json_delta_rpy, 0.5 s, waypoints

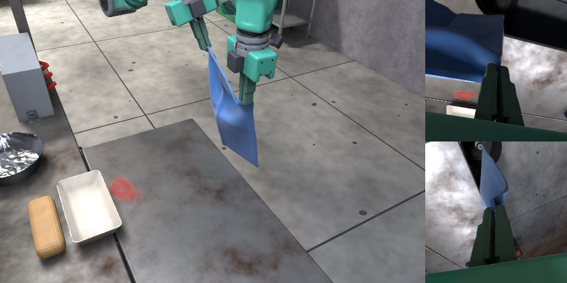R 319 288 1176, 0 37 -93, -71 65 26, 2. L 475 427 1138, -1 0 -100, 71 71 0, 3. Base. Camera 1133 538 1561, -75 -21 -62, -29 96 3

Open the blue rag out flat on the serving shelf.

{"right": {"position": {"x": 30.7, "y": -31.2, "z": -69.8}, "rotation": {"roll": -1.9, "pitch": 0.0, "yaw": 0.0}, "grip": 0.00}, "left": {"position": {"x": 48.1, "y": -47.6, "z": -57.0}, "rotation": {"roll": 0.0, "pitch": -0.2, "yaw": 0.0}, "grip": 0.00}, "base": {"forward": -0.2, "left": -0.1, "turn_left": 0.0}}
